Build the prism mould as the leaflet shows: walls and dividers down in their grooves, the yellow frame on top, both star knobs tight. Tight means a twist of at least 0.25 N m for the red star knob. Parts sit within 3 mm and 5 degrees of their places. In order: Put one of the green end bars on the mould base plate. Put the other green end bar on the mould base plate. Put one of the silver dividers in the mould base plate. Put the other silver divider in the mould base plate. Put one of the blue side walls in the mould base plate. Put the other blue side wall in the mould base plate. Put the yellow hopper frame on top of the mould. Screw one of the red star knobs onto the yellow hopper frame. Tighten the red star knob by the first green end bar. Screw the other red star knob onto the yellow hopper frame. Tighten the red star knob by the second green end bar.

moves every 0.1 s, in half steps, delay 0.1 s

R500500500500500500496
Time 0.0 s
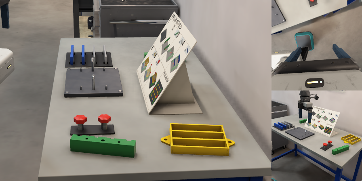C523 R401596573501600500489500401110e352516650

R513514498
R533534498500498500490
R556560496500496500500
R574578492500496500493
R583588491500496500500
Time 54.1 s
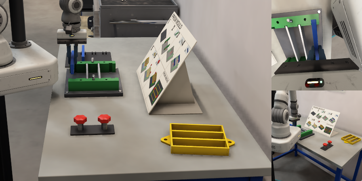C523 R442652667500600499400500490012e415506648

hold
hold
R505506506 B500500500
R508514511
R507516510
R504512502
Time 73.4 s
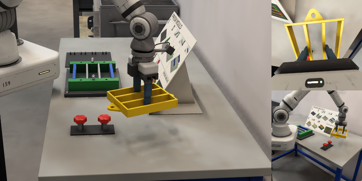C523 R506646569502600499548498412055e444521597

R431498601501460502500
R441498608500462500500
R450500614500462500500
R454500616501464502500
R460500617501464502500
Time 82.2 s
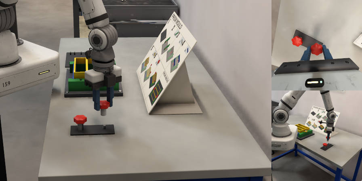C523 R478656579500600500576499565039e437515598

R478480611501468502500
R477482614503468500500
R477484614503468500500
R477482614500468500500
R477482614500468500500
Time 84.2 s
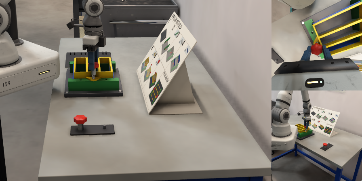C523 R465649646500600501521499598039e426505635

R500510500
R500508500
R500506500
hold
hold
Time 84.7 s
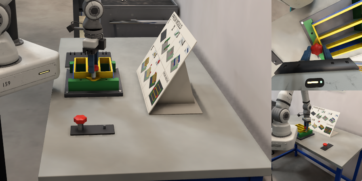C523 R465651646500600501521499598039e428507636

R500502500500548500500
R500502500500598500500
R500502500500618500500
R500502500497618500500
R500502500497620500500
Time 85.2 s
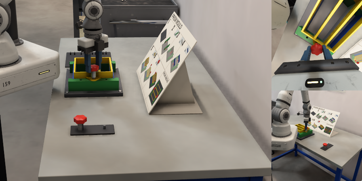C523 R465651646501600501577499564039e428507636

R500502500498620501500
R500502500498620501500
R500502500498620501500
R500502500498618501500
R499502498498618501500
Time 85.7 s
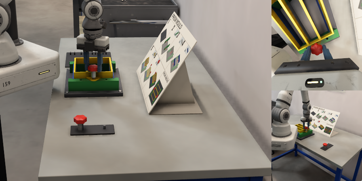C523 R465651646501600501592499461039e428507636

R499502498498620501500
R499502498498620501500
R499502498498620501500
R500502500498620501500
R500502500498620501500
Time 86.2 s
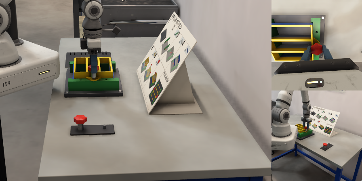C523 R465651646501600500508500400039e428507636

R500502500498618501500
R500502500498618501500
R500502500498620501500
R500502500498620501500
R500502500498620501500
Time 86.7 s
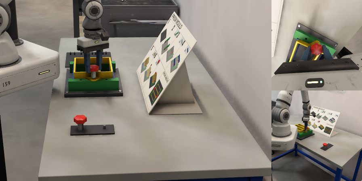C523 R465651646501600500415500447039e428507636

R500502500498620501500
R500502500498618501500
R500502500500618503500
R500502500500612503500
R500502500500572503500
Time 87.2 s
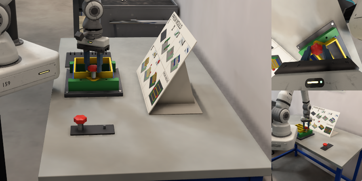C523 R465651646500600500413500550039e429507636

R500502500500528503500
hold
hold
R500502500500500503513
hold
hold
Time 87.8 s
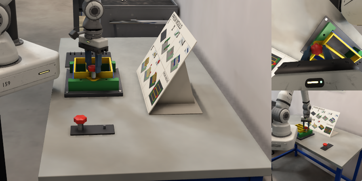C523 R465651646500600500426500567039e429507636

hold
R498500501500492500500
R498500501500452500500
R500498500501408502500
R502498499501386502500
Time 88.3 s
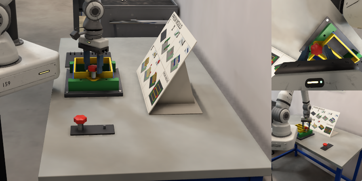C523 R464652646499600500417500556052e429507637

R502500499503382500500
R500500500502382499500
R500500500500382500500
R500500500500382500500
R500500500501382502500
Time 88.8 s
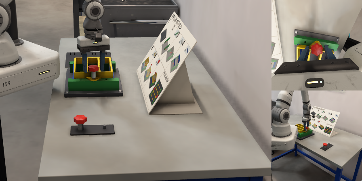C523 R465652646500600499411499454052e429507637

R499500498501382502500
R500498500501382502500
R500498500500382500500
R500500500500382500500
R500500500501382502500
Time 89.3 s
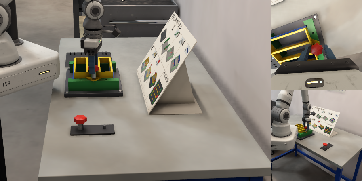C523 R465652646500600499500499400052e429507637

R500500500501382502500
R500500500500382500500
R498500501502382499500
R498498501501382502500
R500498500501382502500
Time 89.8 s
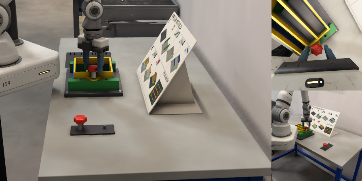C523 R465652646501600500589499454052e429507637

R502500499500382500500
R500500500502382499500
R498500501501382502500
R500500500501382502500
R500500500502382499500
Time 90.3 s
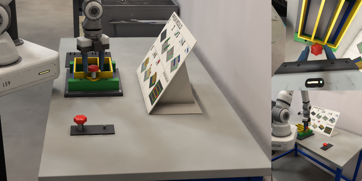C523 R464652646500600501582499557052e429507636

R499498498502390499500
R499498498500430500500
hold
R501500502500496500500
hold
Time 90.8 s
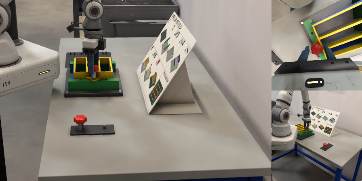C523 R465651646500600501521499598052e429507636

hold
R500500500500502500460
R500500500500500500460
R499500498500500500460
R499500498500500500460
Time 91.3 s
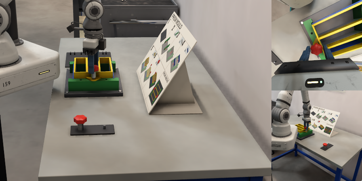C523 R465651646500600501521499598041e429507636

R500500500500500500460
hold
R500500500500508500500
R500500500500548500500
R500502500500592500500
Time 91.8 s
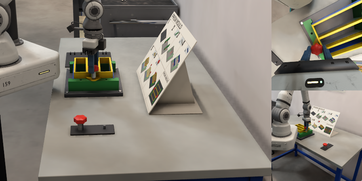C523 R465651646500600501527499596039e429507636

R500502500500614500500
R500502500500618500500
R500502500497618500500
R500502500497618500500
R500502500498618501500
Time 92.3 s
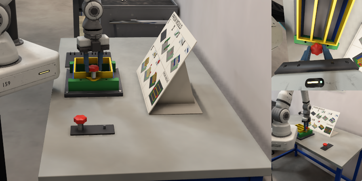C523 R465651646501600501597499525039e429507636

R500502500498620501500
R500502500497618500500
R500502500497618500500
R500502500498618501500
R500502500497618500500
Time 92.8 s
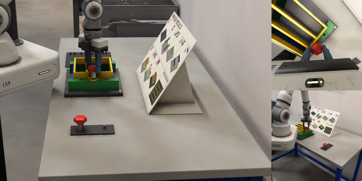C523 R465652646501600500567500426039e428507636

R500502500497618500500
R500502500497618500500
R500500500497618500500
R500500500497620500500
R500500500497620500500
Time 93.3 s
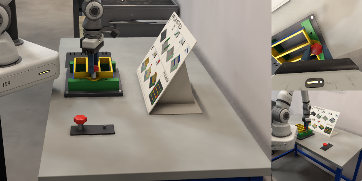C523 R465652646500600500465500406039e429507636

R500500500497618502500
R500500500497618502500
R500500500497618502500
R500500500497618502500
R500500500498618501500
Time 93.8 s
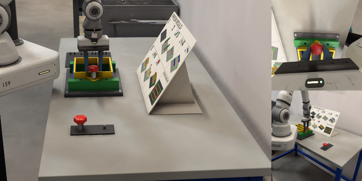C523 R465652646500600500401500488039e429507636

R500500500498618501500
R500500500498610501500
R500500500498570501500
R500500500500528503500
hold
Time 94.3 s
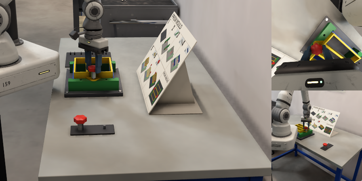C523 R465652646500600500425500567039e429507636

hold
R500500500500498500513
hold
hold
hold
R498500501501492502500
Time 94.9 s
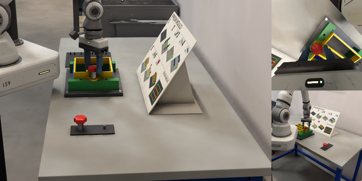C523 R465652646500600500426500567052e429507636

R500500500501452502500
R499500498500408500500
R499500498500386500500
R500500500500382500500
R500500500500382500500
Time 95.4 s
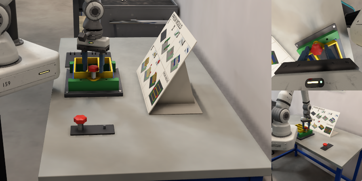C523 R464652645499600500401499517052e429507636

R500500500501382502500
R500500500501382502500
R500500500501382502500
R500500500500382500500
R500498500500384500500
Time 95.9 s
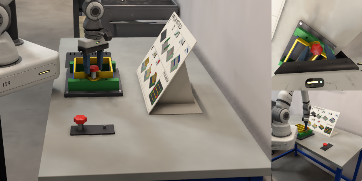C523 R464652646500600499439499420052e429507637

R500498500501382502500
R500500500501382502500
R500500500501382502500
R500500500501382502500
R500500500502382499500
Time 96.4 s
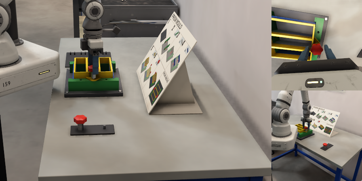C523 R464652646500600499542499409052e429507637

R500500500502382499500
R500498500500382500500
R500498500500382500500
R500500500501382502500
R500500500501382502500
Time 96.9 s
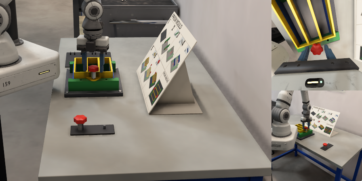C523 R464652646501600500600499496052e429507636

R500500500500382500500
R500500500502382499500
R500500500503382500500
R500500500501390502500
R500500500500430500500
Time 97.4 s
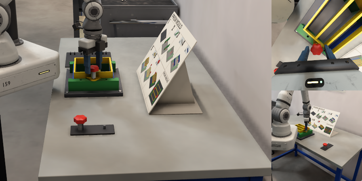C523 R465652646500600501550499587052e429507636

hold
hold
R500500500500500500500
R500500500500500500460
R500498500500500500460
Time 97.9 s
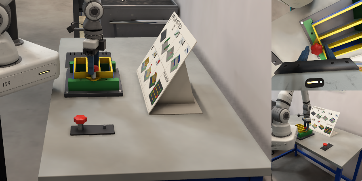C523 R465652646500600501521499598052e429507636

R500498500500500500460
R500500500500500500460
R500500500500500500490
R500500500500500500490
R500500500500508500490
R500500500500548500500
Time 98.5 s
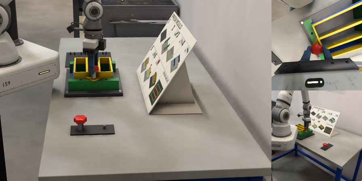C523 R465652646500600501521499598039e429507636

R500500500500592500500
R500500500500614500500
R500500500497618500500
R500500500497618500500
R500500500498618501500
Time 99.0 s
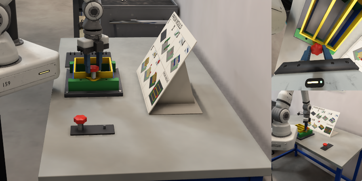C523 R465652646501600501584499555039e429507636

R500500500498618501500
R500500500497618500500
R500500500498618501500
R500500500498620501500
R500500500497620500500
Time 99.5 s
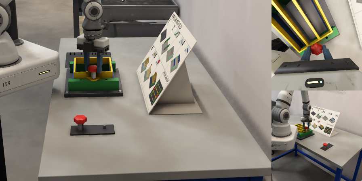C523 R465652646501600500587499451039e429507636

R500500500498618501500
R500500500498618501500
R500500500497618500500
R500500500497618500500
R500500500497618500500
